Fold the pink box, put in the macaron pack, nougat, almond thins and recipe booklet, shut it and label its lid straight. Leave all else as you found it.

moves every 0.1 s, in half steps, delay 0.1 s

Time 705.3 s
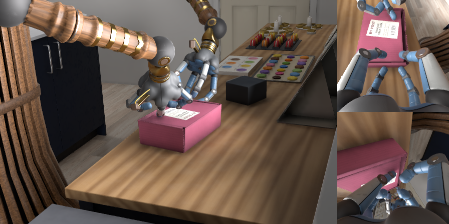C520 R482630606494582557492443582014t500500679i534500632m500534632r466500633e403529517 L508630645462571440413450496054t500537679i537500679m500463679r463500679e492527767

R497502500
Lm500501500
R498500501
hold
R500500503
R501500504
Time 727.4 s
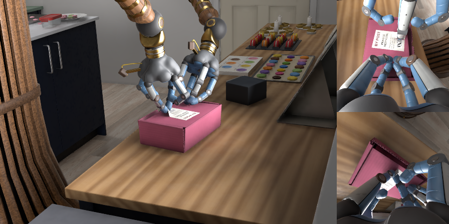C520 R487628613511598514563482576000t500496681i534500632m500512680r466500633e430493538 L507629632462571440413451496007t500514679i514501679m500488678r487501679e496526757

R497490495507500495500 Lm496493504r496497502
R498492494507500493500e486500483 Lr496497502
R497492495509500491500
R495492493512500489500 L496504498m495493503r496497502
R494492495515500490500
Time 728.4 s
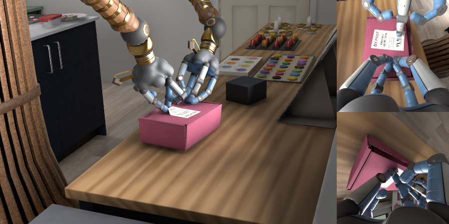C520 R486626611527591533558458570000t500494681i534500632m500510680r466500633e416498524 L507628632462571440413451496008t500514679i514500679m500487679r486499679e496526757

R495494496509500491500 Lm495492503r496498502
L498502501
hold
L498504501
Lm496492504
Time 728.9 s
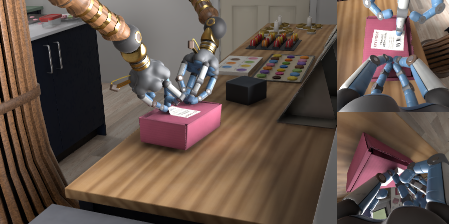C520 R486626610533586539554448566000t500494682i534500632m500511680r466500633e409504518 L507628632462571440413451496008t500514679i514500679m499486679r486499679e496526757

R497498502497500502500
R498498504491500509500 Lr496499502
R499498506488500511500
R499498506485500510500e544466538 Lm497492504
R499500506485502510500
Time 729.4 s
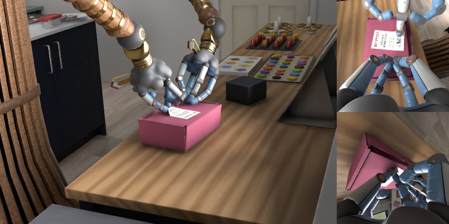C520 R486626611529589535557455569000t500494681i534500632m500511680r466500633e414500522 L506628632462571440413451496009t500514679i514500679m499486679r486499679e496526757

R501500504488500511500
R500500503491500509500 L498500501
R498504504492500506500 Lr498499501
R497506502492500506500
R500504503 L498504501m498493502
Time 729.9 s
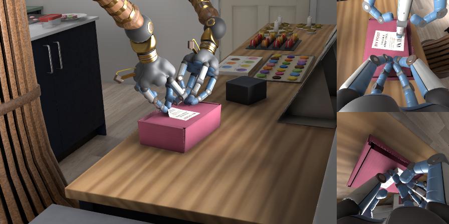C520 R486627612521595525560467573000t500495681i534500632m500511680r466500633e422495530 L506628632462571440413450496009t500514679i514500679m499486680r485499680e496526757

R498504501497500502500 Lr499500500
R500504500
hold
hold
Rm500493495 Lm498494503r499500500
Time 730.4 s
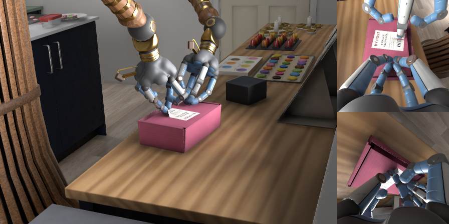C520 R486627612519596522561471574000t500495681i534500632m500511680r466500633e424494532 L506628632462571440413451496009t500514679i514500679m500486679r486500679e496527757

Rm500487492 L498504501
hold
Lr499500501
Lm497493504
hold
L497504500
Lm496493504r499499501
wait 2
L496496498
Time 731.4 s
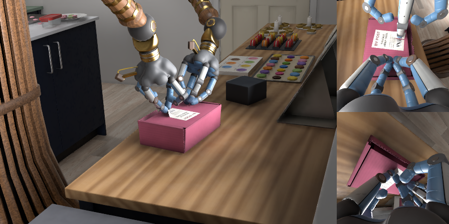C520 R486627612519596522561471574000t500495681i534500632m500511679r466500633e424494532 L507629632463571440413451496008t500514679i514500679m501487679r486501679e496527757

L493494497500500503500m496492503
L494492492r500500499
L495492486
L495494479m500497501
L494496477m501499500
